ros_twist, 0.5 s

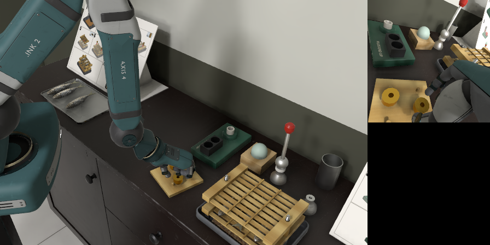R 438 80 892, 3 26 -97, 98 -20 -2, 23, tips 15 21 124, 16 73 125, 6 43 74. Base. Camera 343 -625 1597, 12 79 -60, 99 -15 1

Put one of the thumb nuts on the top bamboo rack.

twist: {linear: {x: 0.001, y: 0.000, z: -0.022}, angular: {x: 0.00, y: 0.00, z: 0.00}}
gripper: {position: 0.023}
thumb: {thumb_x: 0.000, thumb_y: 0.000, thumb_z: 0.000}
index: {index_x: 0.000, index_y: 0.000, index_z: 0.000}
middle: {middle_x: 0.000, middle_y: 0.000, middle_z: 0.000}
cmd_vel: {linear: {x: 0.000, y: 0.000}, angular: {z: 0.000}}
